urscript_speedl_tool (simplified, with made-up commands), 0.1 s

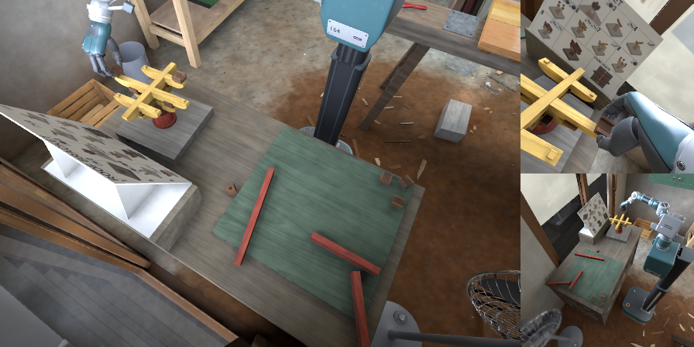R -473 636 720, 3 100 -3, -41 -1 -91, 29, tips 15 23 124, 23 67 126, 6 67 125, -10 43 56, -22 42 51. Base. Camera 1707, 0 88 47, 100 0 0

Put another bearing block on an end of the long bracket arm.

speedl(in_tool([-0.007, -0.005, 0.011, 0.00, 0.00, 0.00]), a=5)
rq_move(216)
set_thumb([0.000, 0.000, 0.000])
set_index([0.000, 0.000, 0.000])
set_middle([0.000, 0.000, 0.000])
set_ring([0.000, 0.000, 0.000])
set_little([0.000, 0.000, 0.000])
set_base([0.000, 0.000, 0.00])
